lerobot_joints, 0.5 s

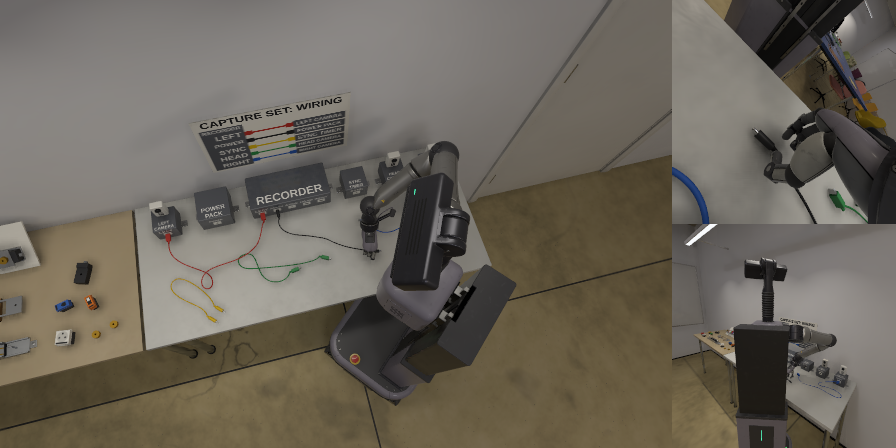R joints 66 67 64 116 102 47 84, 238 -149 18, 0 0 -100, -60 80 0, 12, tips 14 22 90, 14 57 92, 5 36 62, -8 34 55. Torso joints 825. Base. Camera 64 347 1514, 21 -31 -93, -81 -59 1
{"j1.pos": 65.7, "j2.pos": 67.3, "j3.pos": 63.9, "j4.pos": 116.1, "j5.pos": 102.3, "j6.pos": 46.5, "j7.pos": 84.4, "grip.pos": 15, "thumb_x.pos": 14.5, "thumb_y.pos": 22.0, "thumb_z.pos": 90.3, "index_x.pos": 14.2, "index_y.pos": 56.8, "index_z.pos": 92.0, "middle_x.pos": 5.4, "middle_y.pos": 36.3, "middle_z.pos": 62.2, "ring_x.pos": -8.4, "ring_y.pos": 33.6, "ring_z.pos": 55.0, "t1.pos": 825.5, "forward.pos": 0.0, "left.pos": 0.0, "turn_left.pos": 0.0}

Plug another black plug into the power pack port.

{"j1.pos": 63.1, "j2.pos": 64.7, "j3.pos": 63.0, "j4.pos": 111.8, "j5.pos": 103.1, "j6.pos": 43.8, "j7.pos": 81.7, "grip.pos": 15, "thumb_x.pos": 15.2, "thumb_y.pos": 21.7, "thumb_z.pos": 90.6, "index_x.pos": 14.2, "index_y.pos": 57.3, "index_z.pos": 91.6, "middle_x.pos": 5.4, "middle_y.pos": 36.3, "middle_z.pos": 61.7, "ring_x.pos": -8.4, "ring_y.pos": 33.5, "ring_z.pos": 54.6, "t1.pos": 825.5, "forward.pos": 0.1, "left.pos": -0.1, "turn_left.pos": 0.0}
